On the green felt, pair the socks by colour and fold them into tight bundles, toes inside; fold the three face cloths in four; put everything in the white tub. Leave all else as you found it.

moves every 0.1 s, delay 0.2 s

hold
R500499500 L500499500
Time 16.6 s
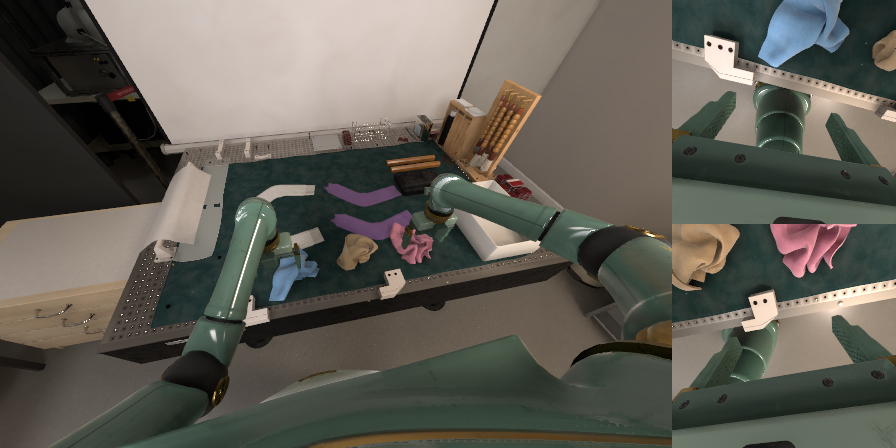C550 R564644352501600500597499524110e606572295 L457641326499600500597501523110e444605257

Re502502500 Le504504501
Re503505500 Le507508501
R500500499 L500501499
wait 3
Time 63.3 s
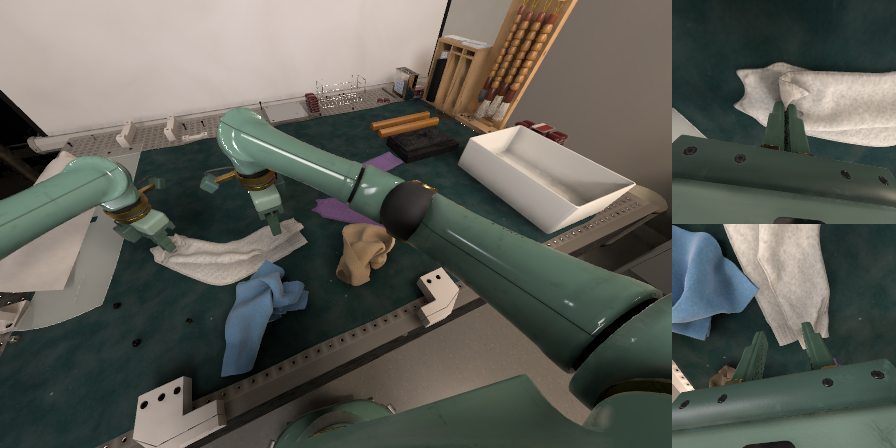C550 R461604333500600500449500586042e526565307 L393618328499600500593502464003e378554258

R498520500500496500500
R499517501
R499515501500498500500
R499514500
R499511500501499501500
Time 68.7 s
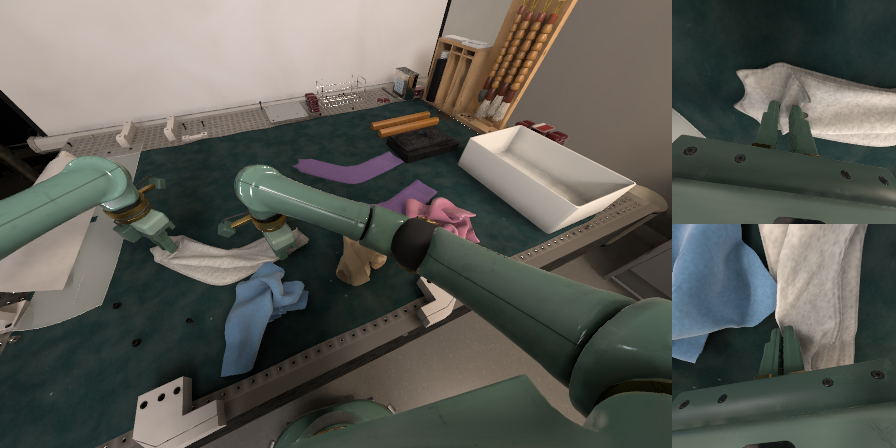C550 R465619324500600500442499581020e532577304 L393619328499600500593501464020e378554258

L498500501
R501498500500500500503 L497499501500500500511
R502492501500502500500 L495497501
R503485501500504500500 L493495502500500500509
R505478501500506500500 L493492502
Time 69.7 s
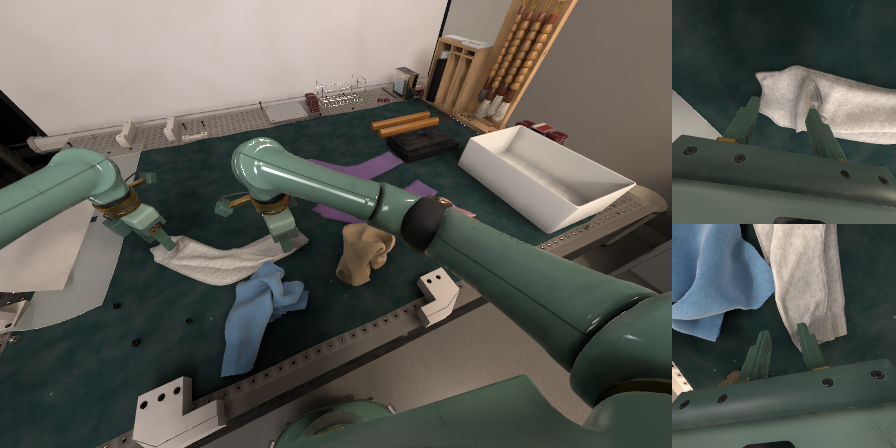C550 R469605325499600501455499589035e537568310 L388615330499600501593501464061e378553259

R520475502499512499500 L499493501
R523474502499513500503e522480511 L499493500500500501503
R526475503500515500500 L500494501
R528476503500516500503 L500494501
R532475503499516500500 L500495500
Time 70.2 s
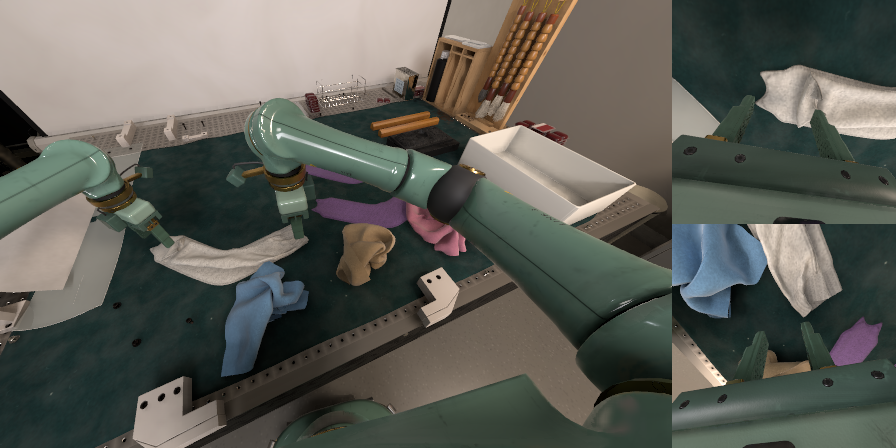C550 R479593327500600501477499597041e548558316 L387612330498600500593502464069e378551259

R532476503499516500500 L500496499
R522485502500511500500 L500497499
R509494500 L500498500500500500504
R501499499499500499500
L500500500500500500497
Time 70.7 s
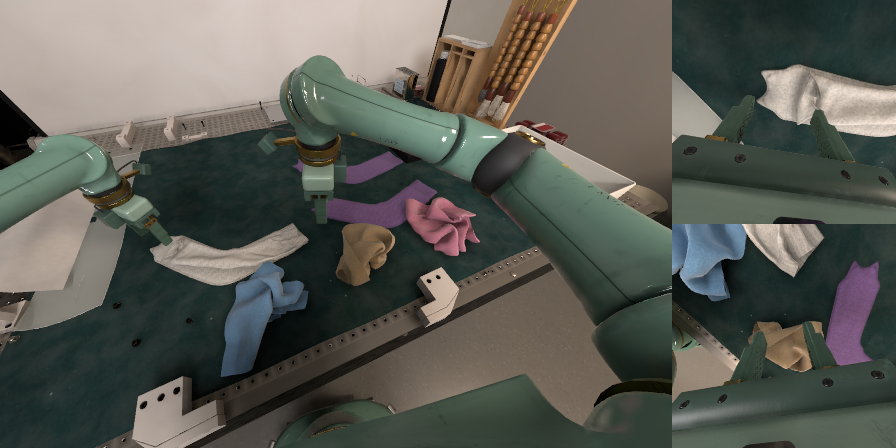C550 R491584328499600501498499600044e560548319 L387610331498600500593502464073e378550259

hold
hold
hold
L507508497500500499507
L513516495500500499510
L513519495
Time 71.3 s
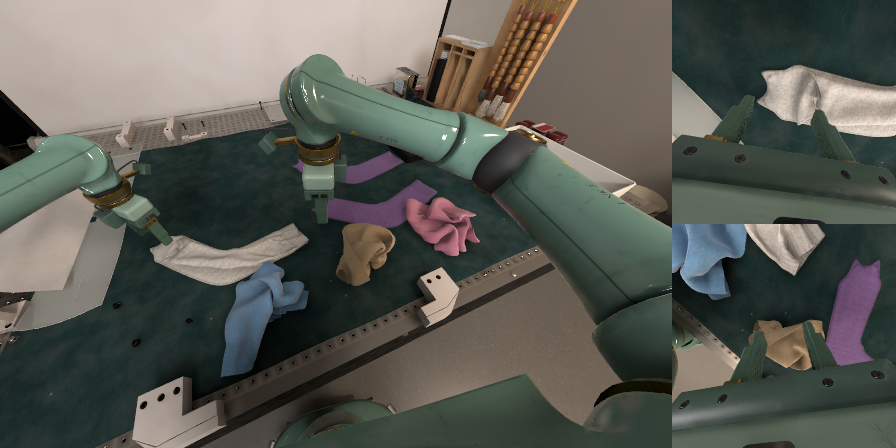C550 R491584328500600501497499600044e560548319 L388611331498600500593502464070e378551259

L510516497
L505512498
L502510499500500499500
L500508499
L501507499
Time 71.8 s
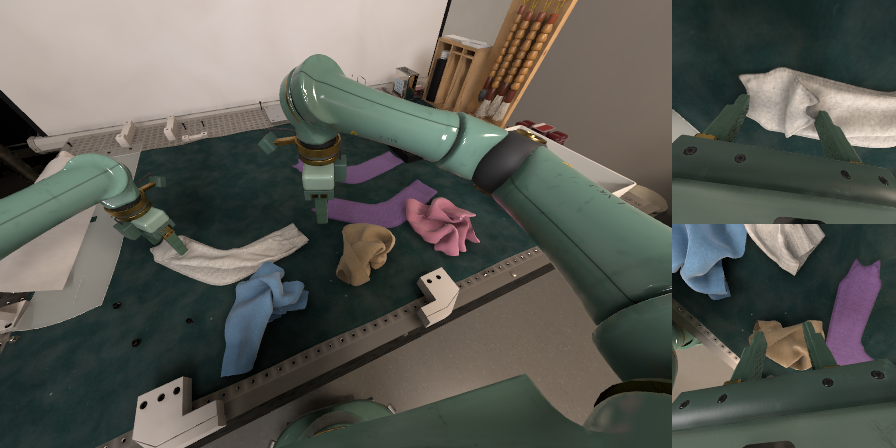C550 R491584328500600501497499600044e560548319 L392619329499600500593501464080e379555259

L500504499
R500500500 L500504499
hold
hold
hold
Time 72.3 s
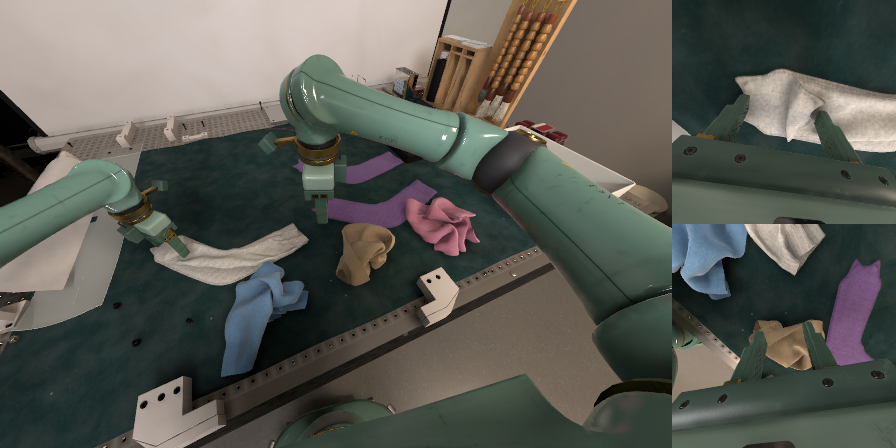C550 R491584328500600501497499600044e560548319 L392621329501600500593499464080e379556259

L500504500500500501485
hold
hold
hold
L498503500501500502486
hold
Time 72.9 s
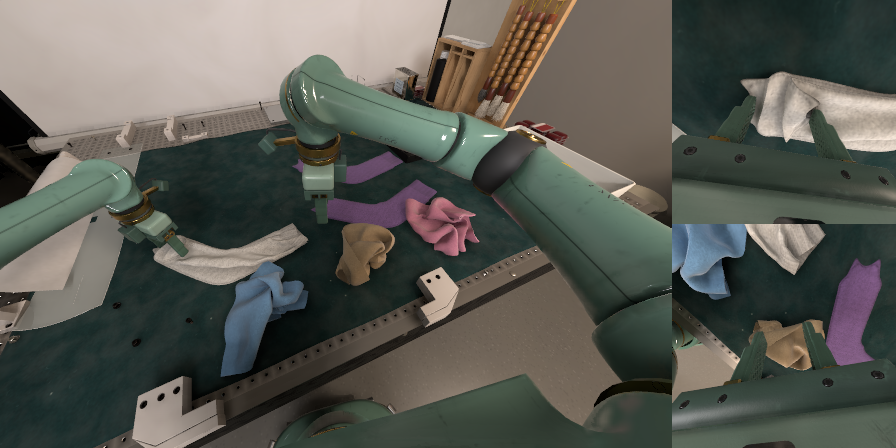C550 R491584328500600501497499600044e559548319 L393621329501600499593499464066e379556260

hold
hold
L497504500500500501487
hold
hold
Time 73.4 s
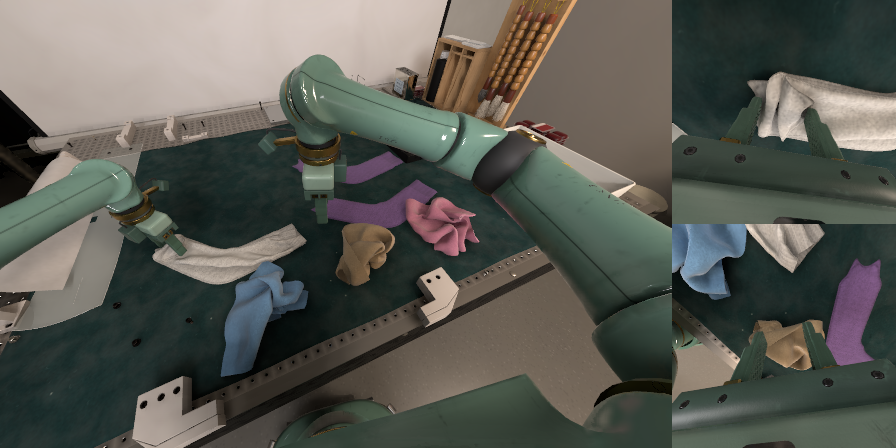C550 R491584328500600501497499600044e559548319 L393621329501600500593499464041e379556260

hold
L497504499500500502489
hold
hold
L498504499501500501500
L498504499501500501490
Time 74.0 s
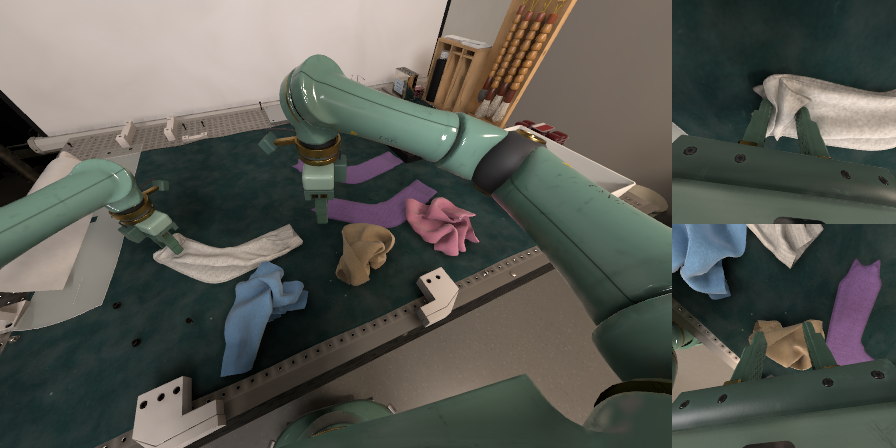C550 R491584328500600501497499600044e559548319 L393621329500600499593499464031e379556260

hold
L497504500
hold
L497504499500500501491
hold
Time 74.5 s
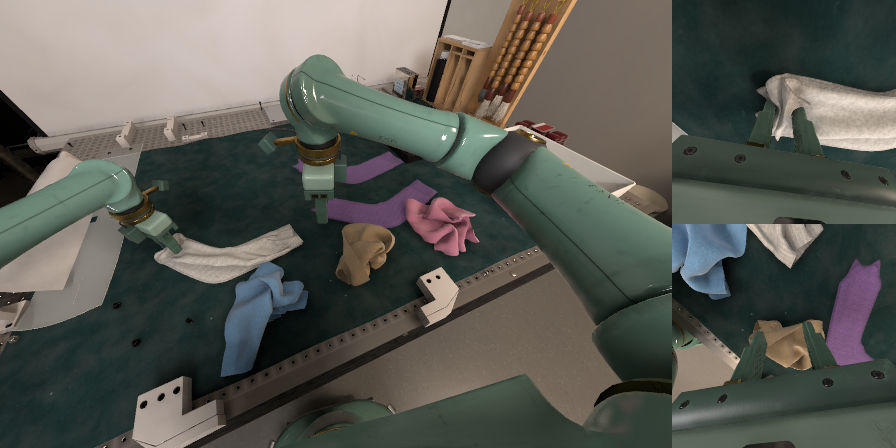C550 R491584328500600501497499600044e559548319 L393621329500600500593500464022e379556259

hold
hold
L498504499500500501494
hold
hold
hold
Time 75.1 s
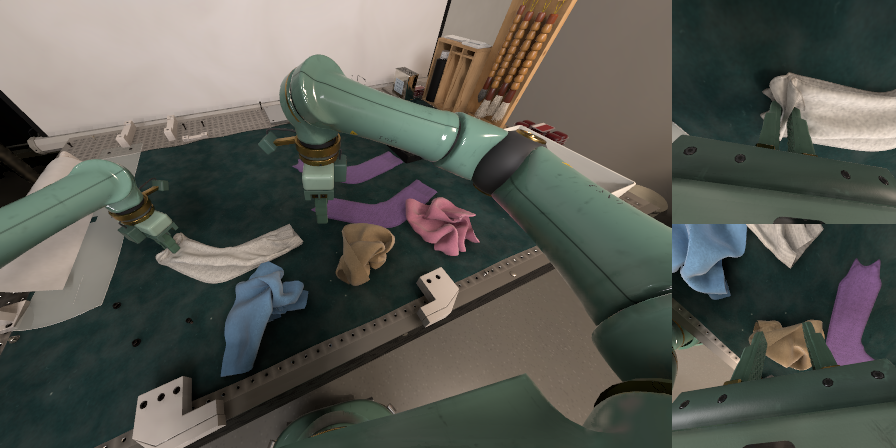C550 R491584328500600501497499600044e559548319 L393621329500600500593500464010e379556259

L498504499500500500497
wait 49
L498504499499500501492
hold
hold
hold
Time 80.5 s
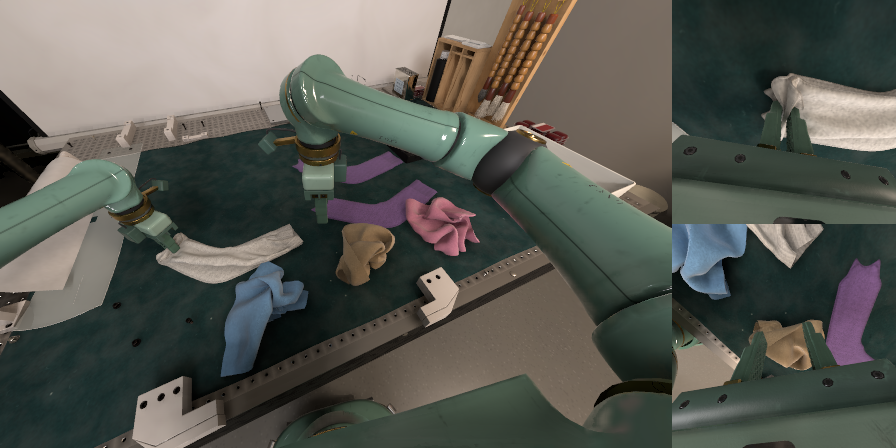C550 R491584328500600501497499600044e559548319 L393621329500600500593500464007e379556260

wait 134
R500500500500501500505 L499502500
R504499501 L500493499500499501500
R509497502500502500500 L503482499501497501500
R511497502500503500500 L506475499501496501500
R511497502500503500500e509501499 L508474500500496501500
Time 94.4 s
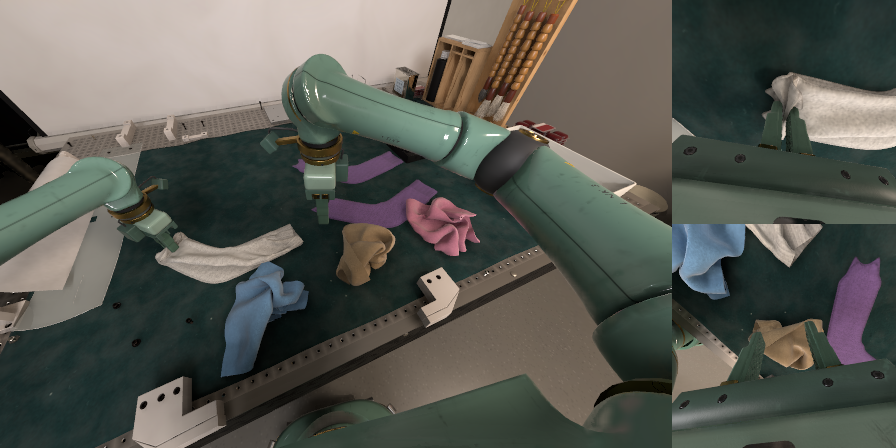C550 R493583329500600501499499600049e562547318 L394617329499600500594501465007e379554259

R511498502500503500500 L510476500499496500500
R511499502500503500500 L512477500500495500500
R511499501500503500500 L514478500500494500500
R512498501500503500505 L516479500500494500500
R512498502500503500500 L518480501500493500500
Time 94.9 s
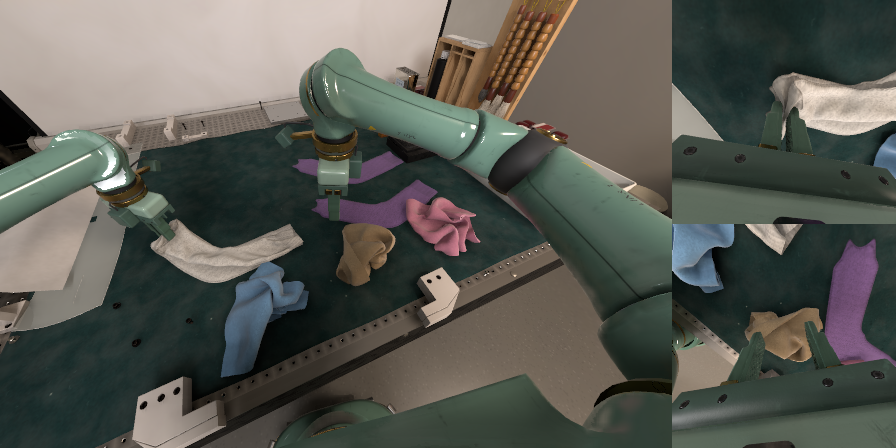C550 R498583330500600501505499600049e567547318 L399605329498600501596502474007e378548260

R512498502500503500500 L519481501500492500500
R511497501500503500500 L520484501499491500500
R511497501 L521486501500491500500
R512498502500502499500 L522489501500491500500
R512497501500503500500 L522491501500491499500
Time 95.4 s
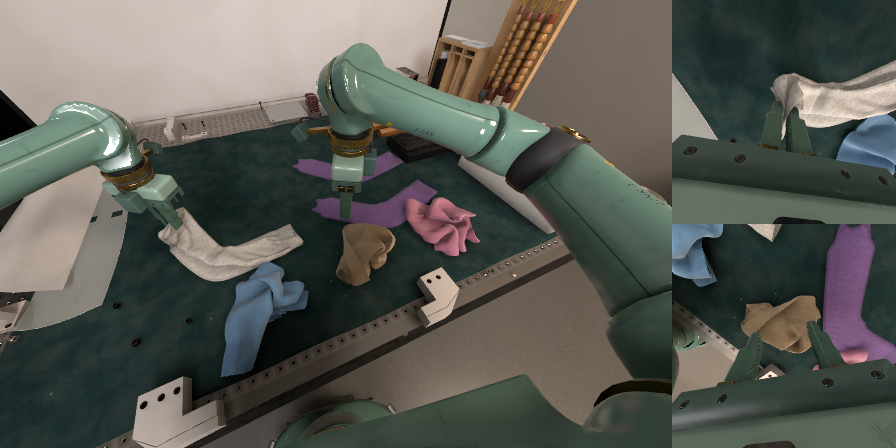C550 R504581331500600501510499600054e573546317 L409596330498600500599502488007e380542264

R512497501500503500500 L522491501500491499500
R512497502500503500505 L523492500500490500500
R511498502500503500500 L524494500500490500500
R511498501500503500500 L524497501500490500500
R512498501500503500500e509501497 L523499501500491500500
